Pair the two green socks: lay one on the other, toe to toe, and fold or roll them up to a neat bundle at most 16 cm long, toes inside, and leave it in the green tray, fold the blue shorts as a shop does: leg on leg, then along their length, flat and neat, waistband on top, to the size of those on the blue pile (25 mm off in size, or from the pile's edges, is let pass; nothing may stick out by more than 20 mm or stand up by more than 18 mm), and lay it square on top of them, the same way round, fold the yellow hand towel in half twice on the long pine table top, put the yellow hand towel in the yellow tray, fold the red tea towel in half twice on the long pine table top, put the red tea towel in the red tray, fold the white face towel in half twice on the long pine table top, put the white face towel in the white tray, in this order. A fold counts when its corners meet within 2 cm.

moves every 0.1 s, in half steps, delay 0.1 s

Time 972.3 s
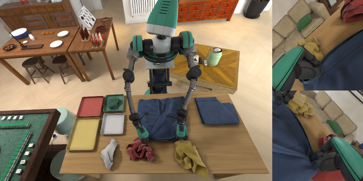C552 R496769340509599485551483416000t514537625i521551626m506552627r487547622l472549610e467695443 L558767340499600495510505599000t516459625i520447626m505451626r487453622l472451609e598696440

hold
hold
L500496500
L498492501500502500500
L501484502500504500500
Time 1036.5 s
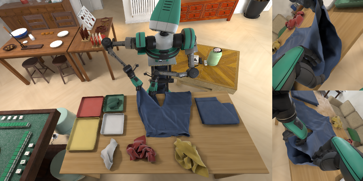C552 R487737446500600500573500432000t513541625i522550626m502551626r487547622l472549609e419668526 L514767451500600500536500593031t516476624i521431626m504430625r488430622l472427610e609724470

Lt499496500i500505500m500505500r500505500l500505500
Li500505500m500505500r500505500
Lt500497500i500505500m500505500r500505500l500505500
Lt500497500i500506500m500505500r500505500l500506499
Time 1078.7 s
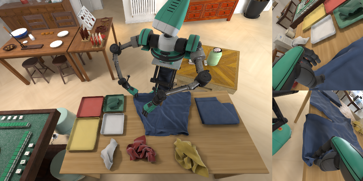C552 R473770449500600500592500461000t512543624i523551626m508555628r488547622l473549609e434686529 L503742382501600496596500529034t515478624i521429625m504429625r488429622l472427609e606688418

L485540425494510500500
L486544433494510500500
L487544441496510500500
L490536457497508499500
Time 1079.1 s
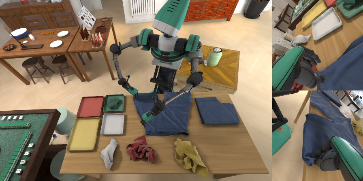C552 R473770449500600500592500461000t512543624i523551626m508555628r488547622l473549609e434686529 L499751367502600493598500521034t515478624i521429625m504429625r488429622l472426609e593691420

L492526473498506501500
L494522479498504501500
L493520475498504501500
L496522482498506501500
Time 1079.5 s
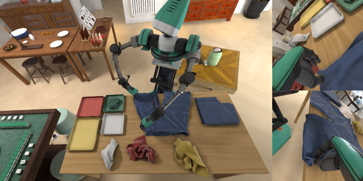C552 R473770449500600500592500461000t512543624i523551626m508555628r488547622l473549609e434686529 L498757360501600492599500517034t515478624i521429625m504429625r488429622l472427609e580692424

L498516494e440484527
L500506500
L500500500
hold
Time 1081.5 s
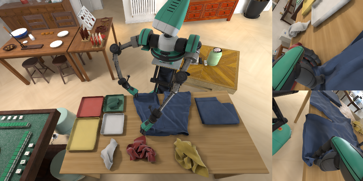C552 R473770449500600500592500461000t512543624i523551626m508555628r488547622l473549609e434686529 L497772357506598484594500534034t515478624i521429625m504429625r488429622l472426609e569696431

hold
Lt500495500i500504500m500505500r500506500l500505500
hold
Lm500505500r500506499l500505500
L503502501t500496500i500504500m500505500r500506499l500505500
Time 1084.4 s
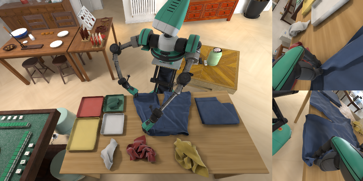C552 R473770449500600500592500461000t512543624i523551626m508556628r488547622l473549609e434686530 L498771358506598484594500534000t516461625i522448626m507449627r488453622l472452609e576697428

R506456500504498499500 L506468498
R506452500504498499500 L506464498500502500500
R508456499504498499500 L506466498
R506462500504498499500 L503472497
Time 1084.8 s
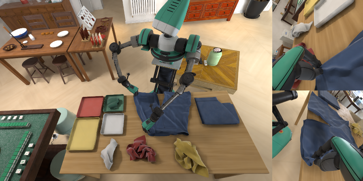C552 R475761449501600502592500462000t512543624i523551626m508556628r488547622l473549609e433683530 L499765357506598483594500534000t516460625i522448626m507449627r488453622l472452609e580695425

R504472500504498499500 L501480497
R502482499 L502488499
L502494499
R502498499
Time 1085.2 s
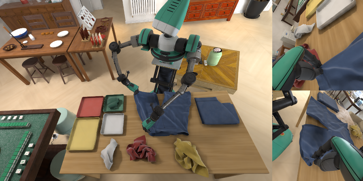C552 R476755449502600504593500463000t512543624i523551626m508555628r488547622l473549609e433682530 L500761357506598483594500533000t516460625i522448626m507449627r488453622l472452609e583693423

hold
hold
hold
R504492500 L503496501500502500500
R511482500500498500500 L509490501
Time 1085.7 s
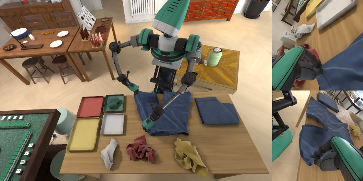C552 R476755449502600504593500463000t512543624i523551626m508555628r488547622l473549609e433682530 L500761357506598484594500533000t516460625i522448626m507449627r488453622l472452609e583693423

R522468500502496499500 L517482500500502500500
R534454500502494499500 L525474499500502500500e539486483
R545442500502492499500 L532466501501504502500e549482482
R553434499502492499500 L536462499
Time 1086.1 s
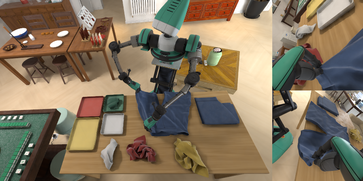C552 R481747449502600505594500466000t512543624i523551626m508556628r488547622l473549609e433681530 L504757357506598483595500531000t516460625i522448626m507449627r488453622l472452609e588692421

R559430499504492499500e501478474 L539460501500504500500
R564432500504492499500 L540460500500504500500
R566432499506492498500 L540460500501502502500
R568436500506494498500 L541462502500502504500
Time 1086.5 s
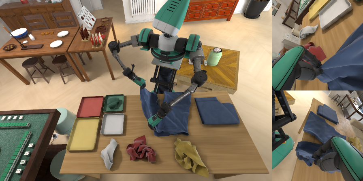C552 R494733449502600507596500472000t512543624i523551626m508555628r488547622l473549609e433677525 L512748357504598483596501529000t516460625i522448626m507449627r488453622l472452609e600688418

R572440499506494498500 L543464501500502506500
R577448499506494500500 L547470500500502506500
R580454498506494498500e516484439 L551474498500504504500
R583462499506494498500e519482437 L551478500500504504500e555492505
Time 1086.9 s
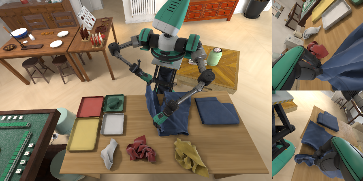C552 R510721449502599512597501476000t512543624i523551626m508555628r488547622l473549609e435674515 L521741357500598482596505527000t516460625i522448626m507449627r488453622l472452609e612686418

R587472499506494498500e527488434 L553484499500502504500
R589476499504492499500 L552484497498502505500
R590486501504492499500 L556494501500502504500
R592490500502494499500 L556494501500502506500
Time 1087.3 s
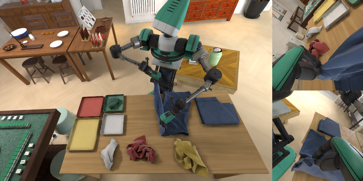C552 R528715449502599516598501481000t512543624i523551626m508555628r488547622l473549609e440671500 L532738357496598481596509525000t516460625i522448626m507449627r488453622l472452609e623685419

R592494500501494497500e545492436 L555496499500502506500
R592498500501494497500 L556500501500502504500
R590506501500494500500 L556504501498500505500
R591514502499494498500 L554510501498500505500
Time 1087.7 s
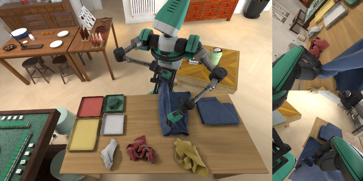C552 R548714448502598518599500486000t512543624i523551626m508555628r488547622l473549609e450670486 L544738356492598480596513524000t516460625i522448626m507449627r488453622l472452609e634685423

R590522501499494498500 L553512499500500506500
R589528499e567504450 L553516499500500504500
R585536498498498501500e565504457 L551520500500500504500
R580544498e563512464 L549524501500500504500
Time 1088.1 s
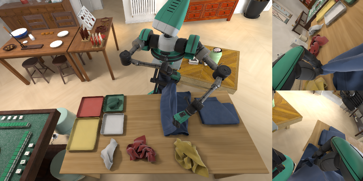C552 R567719448501598518599501490000t512543624i523551626m508555628r488547622l473549609e463671474 L555741356488597479596517524000t516460625i522448626m507449627r488453622l472452609e643686428

R577550499e563520470 L547528500498500507500
R573556501e561524475 L545534500498500507500
R566562501e559532480 L540536500498500505500
R561568498e556560490 L539540501500500504500
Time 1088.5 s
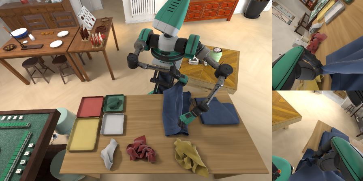C552 R583730448501598518599501490000t512543624i523551626m508555628r488547622l473549609e478675467 L565747356484596478595522524000t516460625i522448626m507449627r488453622l472452609e648687432

R555572499e552588502 L534542500500500504500
R549574499e548600514 L530542500498500505500
R538570499e542592521 L522538500498500505500
R528560500e534576523 L515532501500500504500
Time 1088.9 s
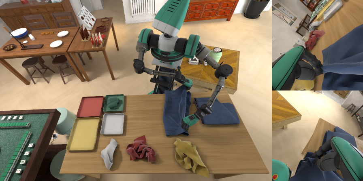C552 R595746448501598518599501490000t512543624i523551626m508555628r488547622l473549609e490691466 L572756356480595477594525524000t516460625i522448626m507449627r488453622l472452609e650690435

R517542500e522554519 L509522501
R509526501e512534515 L505514502
R502512499 L503506501
L502500499498500501500
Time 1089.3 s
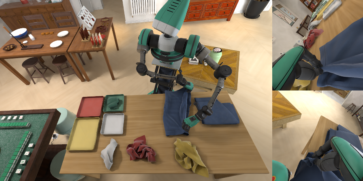C552 R598754448501598517599500490000t512543624i523551626m508555628r488547622l473549609e496703470 L574761356479595477593527524000t516460625i522448626m507449627r488453622l472452609e650693436

hold
hold
hold
R500502500 L500502500501500502500
R503506501 L500504500500500506500
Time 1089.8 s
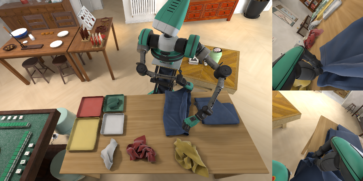C552 R598754448501599517599500490000t512543624i523551626m508555628r488547622l473549609e496703471 L574761356478595476593527523000t516460625i522448626m507449627r488453622l472452609e650693436

R504514500 L503508501500502511500
R504520500501500502500e512518510 L505510502499504513500
R504528500e516528515 L507514502496504518500
R505532502500500504500e518524513 L508516499496504523500
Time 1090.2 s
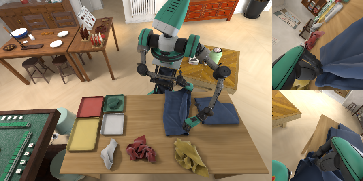C552 R599757448501598518599501490000t512543624i523551626m508555628r488547622l473549609e497705472 L574762356470592476591535522000t516461625i522448626m507449627r488453622l472452609e650696437

R504536500500500504500 L509520501496504523500
R506534500500500504500e519518510 L508518499496504523500
R506528500e518520513 L506516500497504520500e476542511
R507522502501500502500e516520513 L504514500498504518500e476538509
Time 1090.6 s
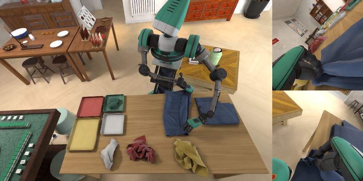C552 R600765448498598518599504490000t512543624i523551626m508555628r488547622l473549609e501710474 L576766356454585475584551518000t516460625i522448626m507449627r488453622l472452609e648704440

R503516501 L503510501500502513500e481528507
R500512500 L503504501500502506500e487518505
R500504500498500501500 L501502502499500503500e494508502
Le498502501
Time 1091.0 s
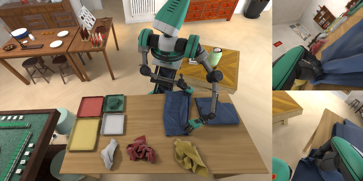C552 R601768448497598518599505490000t512543624i523551626m508556628r488547622l473549609e503712476 L576768356447581476581557516000t516460625i522448626m507449627r488453622l472452609e644710442

L500500500500500500500
hold
hold
hold
hold
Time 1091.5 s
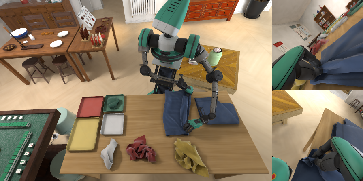C552 R601768448497598517599505490000t512543624i523551626m508556628r488547622l473549609e503712476 L576768356447581475580557516000t516460625i522448626m507449627r488453622l472452609e643710442

Rt507530485i496480491m497485492r500502500l499502500 Lt503466483i498517492m497512493r499498500l500498500
Rt505512494i498494497m497495495r499508500l498509501 Lt501484492i499504497m497501496r499492500l499490501
R500502500t504491500i499511501m498508498r500516501l499515501 Lt500505498i500488500m498487498r500483500l499484501
Rt504484501i499516501m500511498r500520501l500518500 Lt501514499i502487499m502484499r500485500l500482500
Rt505481502i499519500m500513499r501513500l501510499 Lt500517500i501486499m502484499r501492499l501489499
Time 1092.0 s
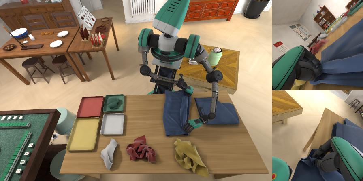C552 R601768448497598517599505490000t511542623i522553626m504556626r487554622l471556610e503712476 L576768356447581475580557516000t515459624i521445626m503447625r487446622l471443610e643710442

Ri499511498m500507499r500507499l501507499 Lt500513501i500492500m501491500r500493500l501494499
Rt500496500i500503499m500503500 Lt500504500i500497500m500497500l501497499
Lt500500501
R503498501i500498500 L502500499i500501500e499508503
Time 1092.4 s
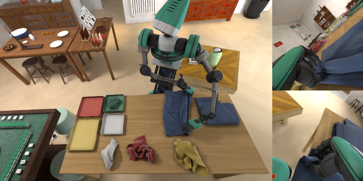C552 R601768448497598517599505490029t516525625i521569625m504568625r487568622l472569609e503712476 L576768356447581475580557516028t515475624i521432625m504432625r487434622l472431609e643710442

Rl500501500 L503500501e498510505
R502498499 L504500500e500506504
R504498499 L504498500
R504500500 L504500500
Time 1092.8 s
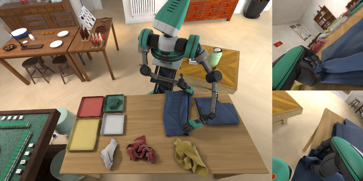C552 R601768448497598517599505490027t515526624i521567625m504568625r487568621l472570609e504712476 L577768356447581475580557516027t515474625i521432625m504432625r487432622l473430609e643712443

L506498500
R502500499 L506500500
R503498501 L506500500
R504498500 L504500500
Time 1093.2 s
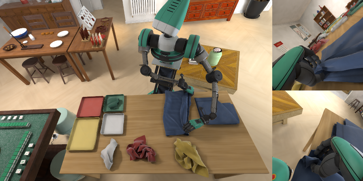C552 R602768447497598517599505490027t515526624i521567625m504568625r487568621l472570609e504712476 L578768356447581475580557516027t515474625i521433625m504432625r487432622l473430609e644712443

L504500500
R503500501 L504500500e497506503
R503498501 L504498500e496508506
R503498501 L504500500e497506503
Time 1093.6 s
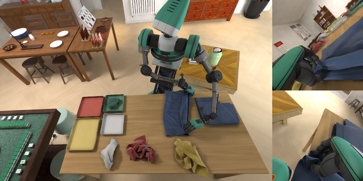C552 R603768448497598517599505490027t515526624i521567625m504568625r487568621l472570609e505712476 L579768356447581475580557516026t515474625i521433625m504432625r487432622l473430609e643712443

hold
hold
hold
L500498500t500500499
hold
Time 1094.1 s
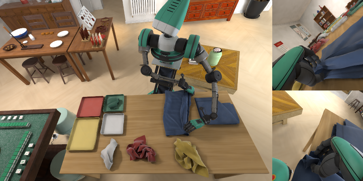C552 R603768448497598517599505490027t515526624i521567625m504568625r487568621l472570609e505712476 L579768356447581475580557516026t515473625i521433625m504432625r487432622l473430609e643713444

L504500499
R502498499502500499500 L507500497t500501500
R502496499501500497500 L512502498t500498500i500501500r500504500l500504500
R500494500500500496500 L518502497501500497500t500494499i500503499m500501500r500505500
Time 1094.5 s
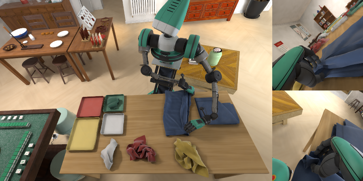C552 R603767448497598518599505490027t515526624i521567625m504568625r487568621l472570609e505712476 L580768355447581475580557516026t515473624i521433625m504432625r487432622l473430609e643713443

R500490500500500496500 L525502497500500496500t501489498i500505499m500502500l500504500
R500484500500500496500 L527500498500500496500t500502501i500499501m500500501r500497500l500497500
R499480498499500496500 L529502502502500493500i500498501
R499476498 L529500504502500493500
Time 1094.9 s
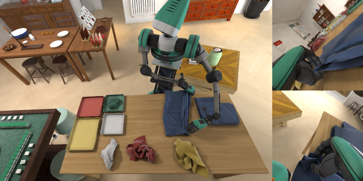C552 R603765448500598518599502490027t515526624i521567625m504568625r487568621l472570609e504712476 L586768355449583476582555516019t516468623i521435625m504433625r487435622l473433609e644712443

R500472500499500498500 L529498504501500491500i500499500
R497468499499502498500 L529494504503500490500
R485458495497506499500 L529482508504502488500
R471448492496512500500 L527466515505502485500
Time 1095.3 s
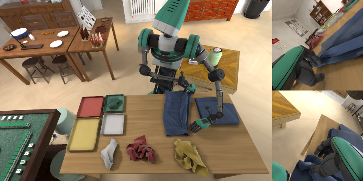C552 R603759447502599517599500489027t515526624i521567625m504568625r487568621l472570609e502711475 L592768356455586477586549517026t515473625i521433626m504433626r487432622l473430609e647709444

R459444492496516501500 L524454519509502484500
R453446490496516501500e445468489 L519446523509502484500
R453454488496516501500e443458485 L513448529508502482500
R455464487496514501500e450466491 L508452540508502482500
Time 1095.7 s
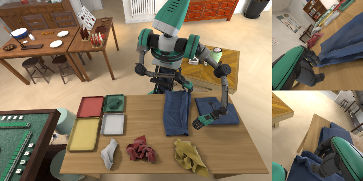C552 R594747445503599513597500478027t515526624i521567625m504568625r487568621l472570609e493707473 L598758360466592482591537518026t515473625i521433626m504433626r487432622l473430609e657700446

R455472487496512501500 L502454551509502484500
R454474485496512501500 L499454560509502484500
R457480488496512501500 L496460563509502484500
R462486489496508501500 L494466558508502486500
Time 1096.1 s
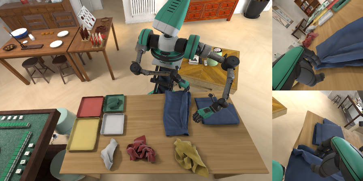C552 R585741442504599510595500468027t515526624i521567625m504568625r487568621l472570609e482702473 L599749372478597488595524519026t515473625i521433626m504433626r487432622l473430609e666684450

R473492491499506503500 L493478543505502492500
R485496495 L495486527502500495500
R495500498
hold
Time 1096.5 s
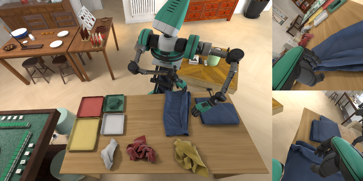C552 R579740440503600508593500465027t515526624i521567625m504568625r487568621l472570609e478701474 L598745380484598491597517519026t515473625i521433626m504433626r487432622l473430609e669670452

R500500500 L500498500
hold
B500500501
L500500500 B499503508
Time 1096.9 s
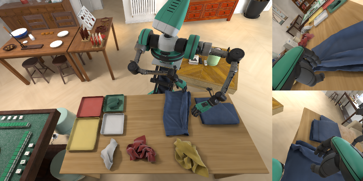C552 R579740440503600509594500465027t515526624i521567625m504568625r487568621l472570609e477701475 L598745380484598491597517519026t515473625i521433626m504433626r487432622l473430609e669669452

B497507523
B494512539
L507500502501500502500 B491516552
R505500502498500501500 B490520562
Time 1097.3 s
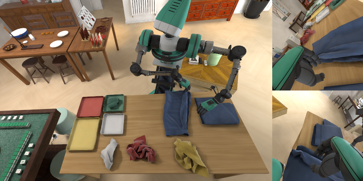C552 R589740442502600509596500473027t515526624i521567625m504568625r487568621l472570609e483701469 L613745384485598490595517527026t515473625i521433626m504433626r487432622l473430609e676669459

B489522569
B488522571
B489521568
R499498503 B490519561
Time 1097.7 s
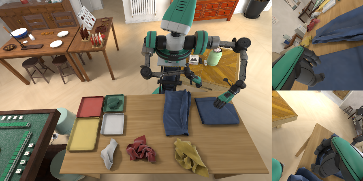C552 R615740451500600508600500492027t515526624i521567625m504568625r487568621l472570609e504701457 L650745399487598487587518546026t515473625i521433626m504433626r487432622l473430609e695669484

B492516551
B494511537
B497506521
hold
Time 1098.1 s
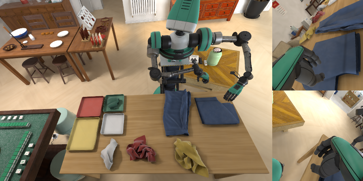C552 R631740460499600508600500506027t515526624i521567625m504568625r487568621l472570609e522701450 L672745413488598485580518557026t515473625i521433626m504433626r487432622l473430609e707669506

hold
hold
hold
hold
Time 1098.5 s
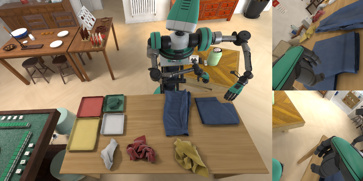C552 R631740460499600508600500506027t515526624i521567625m504568625r487568621l472570609e524701449 L672745413489598486580517557026t515473625i521433626m504433626r487432622l473430609e707669508

hold
hold
hold
R497498497t500505500i500495500m500494500r500495500l500495500 L488500496500502500500t500494500i500506500m500506500r500506500l500505500
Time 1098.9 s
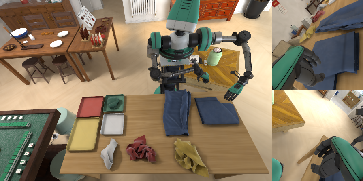C552 R631740460499600508600500506027t515526624i521567625m504568625r487568621l472570609e524701449 L672745413489598486580518557026t515473625i521433626m504433626r487432622l473430609e707669508

R494498496t500510500i500490500m500489500r500490500 L476500492502504499500l500510500
R486500492498502501500t501508498i500497499m500498499r500494500l500494500 L454500485503506497500t500494500i500506500m500506500r500506500l500505500
R481500488496504500500t500501500i500499500m500498500r500499500l500498500 L431498476505508496500t500494500i500506500m500506500r500506500l500504500
R474500482496506500500t500502500i500497500m500497500r500497500l500495500 L412498469504510494500t500492498i500505499m500503499l500502500
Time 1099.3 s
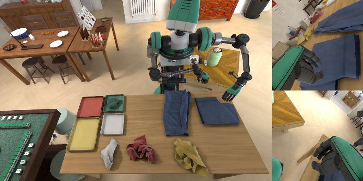C552 R629740459499600507600500505012t515534623i521561625m504561625r487561622l472564609e522701449 L665745411490599488582516555014t515467625i521439626m504439626r487438622l472437609e707675506

R470502481496506500500t500500501i500498501m500496500 L399498463506512493500t500498500i500503500m500503500l500502500
R467504480t500503500i500496500m500496499 L395500465506514493500t500499500l500502500
R465504481498504501500t500506498i500496499m500497499 L398500466504514494500m500501500
R463502480496506501500t501517494i499490497m500495498 L401500469504512494500
